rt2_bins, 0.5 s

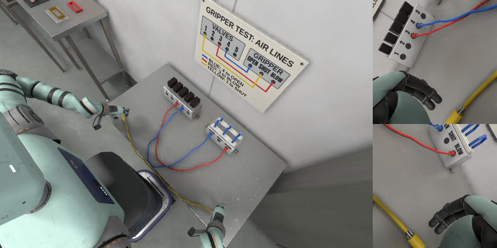R 294 -370 44, 5 -15 -99, 95 32 0, 35, tips 13 16 104, 17 63 105, 3 63 105. L 288 287 45, 5 14 -99, -94 35 0, 35, tips 13 -16 105, 18 -63 106, 3 -63 105. Base. Camera 199 -226 882, 33 27 -91, 71 -71 5

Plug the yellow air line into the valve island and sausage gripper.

0 128 129 112 128 127 124 145 128 128 128 128 128 128 128 128 128 128 128 111 129 128 132 145 128 128 128 128 128 128 128 128 128 128 128 128
